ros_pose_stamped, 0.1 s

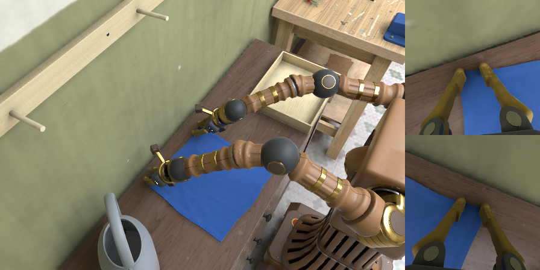R 670 100 21, 60 8 -80, 13 -99 0, 30. L 693 352 21, 60 -4 -80, -7 -100 0, 30. Camera 237 814 1106, 30 -52 -80, -85 -53 2
right_pose: {position: {x: 0.6701, y: 0.1001, z: 0.0212}, orientation: {x: -0.945, y: -0.063, z: -0.319, w: 0.023}}
right_gripper: {position: 0.0304}
left_pose: {position: {x: 0.6934, y: 0.3524, z: 0.0213}, orientation: {x: 0.947, y: -0.035, z: 0.320, w: 0.012}}
left_gripper: {position: 0.0303}

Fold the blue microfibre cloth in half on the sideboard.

right_pose: {position: {x: 0.6698, y: 0.1028, z: 0.0174}, orientation: {x: -0.946, y: -0.063, z: -0.317, w: 0.022}}
right_gripper: {position: 0.0243}
left_pose: {position: {x: 0.6939, y: 0.3505, z: 0.0172}, orientation: {x: 0.947, y: -0.036, z: 0.318, w: 0.012}}
left_gripper: {position: 0.0233}
